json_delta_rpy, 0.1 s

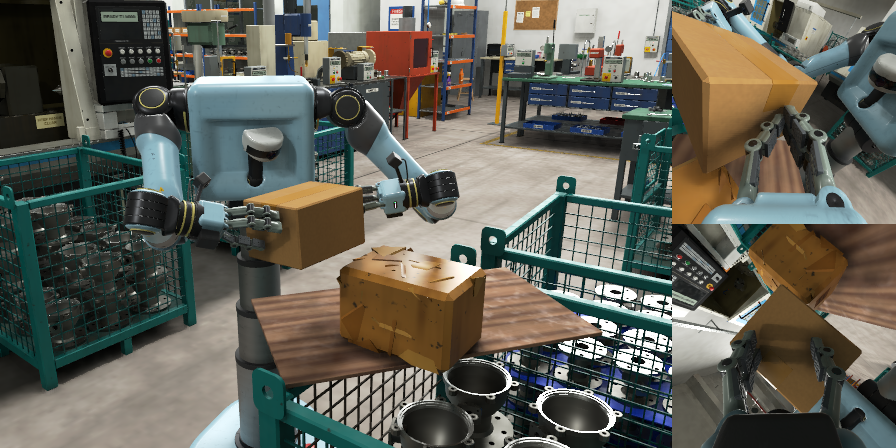R 528 25 1115, -26 92 -31, -54 -40 -74, 67. L 365 179 1118, -8 -98 -16, -95 3 30, 0. Camera 1625 11 1489, -94 12 -31, 13 99 0

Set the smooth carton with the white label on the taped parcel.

{"right": {"position": {"x": 1.2, "y": 18.1, "z": 0.5}, "rotation": {"roll": 0.8, "pitch": 1.5, "yaw": 1.7}, "grip": 0.61}, "left": {"position": {"x": 2.9, "y": 20.1, "z": 0.4}, "rotation": {"roll": -0.3, "pitch": 0.6, "yaw": -0.4}}}
